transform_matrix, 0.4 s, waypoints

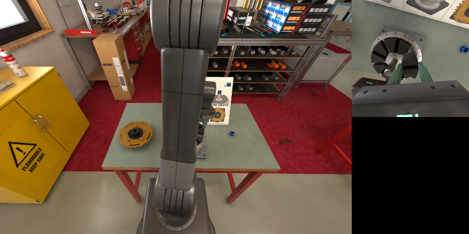R 388 -123 143, 0 0 -100, 30 -95 0, 39. Base. Head 0 45. Camera -88 0 693, 71 0 -71, 0 -100 0
matrix: 0.954 0.300 0.000 0.388 0.300 -0.954 0.002 -0.123 0.000 -0.002 -1.000 0.143; gripper: 0.039
base: 0.000 0.000 0.000
head: 0.002 0.786

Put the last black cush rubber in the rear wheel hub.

matrix: 0.952 0.307 0.001 0.387 0.307 -0.952 0.002 -0.122 0.002 -0.002 -1.000 0.131; gripper: 0.030
